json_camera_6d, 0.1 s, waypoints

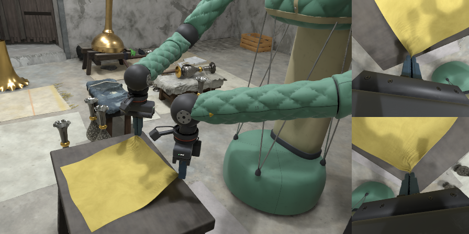R -138 54 1015, -5 88 46, -98 -12 13, 2. L 19 167 819, -5 88 47, 18 -45 87, 2. Camera 1055, 5 -88 -47
{"right": {"position": [-0.138, 0.054, 1.015], "rotation": [-0.169, 0.449, -0.877, -0.984, -0.124, 0.127], "gripper": 0.002}, "left": {"position": [0.019, 0.167, 0.819], "rotation": [-0.982, -0.128, 0.139, 0.182, -0.451, 0.874], "gripper": 0.002}}

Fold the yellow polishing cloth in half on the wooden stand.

{"right": {"position": [-0.135, 0.008, 0.992], "rotation": [-0.182, 0.452, -0.873, -0.982, -0.130, 0.137], "gripper": 0.000}, "left": {"position": [0.022, 0.121, 0.796], "rotation": [-0.983, -0.124, 0.134, 0.176, -0.454, 0.874], "gripper": 0.000}}
